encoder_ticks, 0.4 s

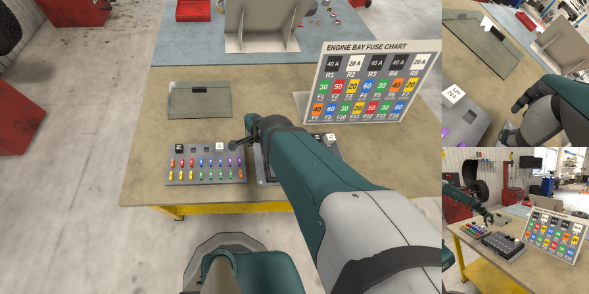R joints -90 14 111 17 0, 46 544 99, 0 0 -100, 0 100 0, 19, tips 15 23 124, 15 71 125, 6 43 74. Torso joints 480. Base. Head 88 62. Camera -58 237 613, 2 47 -88, 100 -3 0
1026,2210,3315,2246,2045,19,15,23,124,15,71,125,6,43,74,480,0,0,2048,3049,2753

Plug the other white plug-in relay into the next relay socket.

1027,2210,3315,2246,2044,19,15,23,124,15,70,125,6,43,74,480,-83,0,2048,3049,2753
